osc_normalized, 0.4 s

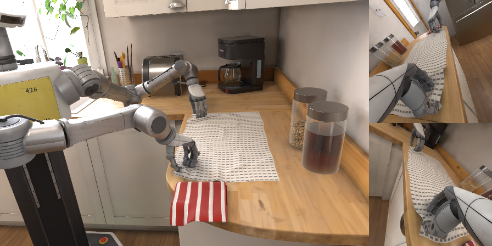R 495 370 15, 0 1 -100, -10 99 1, 26, tips 16 32 132, 24 73 134, 6 76 134, -11 76 131. L 165 723 16, 1 0 -100, -95 30 -1, 40, tips 14 -23 134, 25 -80 136, 6 -78 135, -11 -78 131. Camera 1133 -75 492, -74 55 -38, 62 78 -7

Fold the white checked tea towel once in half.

[-0.007, 0.020, -0.007, 0.000, 0.000, 0.000, 1.00, 0.018, 0.093, -0.041, -0.005, -0.085, -0.025, 0.000, -0.071, -0.016, 0.000, -0.044, 0.000, 0.019, -0.019, 0.003, 0.000, 0.000, 0.000, 1.00, 0.038, -0.283, -0.125, -0.016, 0.175, -0.057, 0.000, 0.101, -0.033, 0.000, 0.024, 0.000]
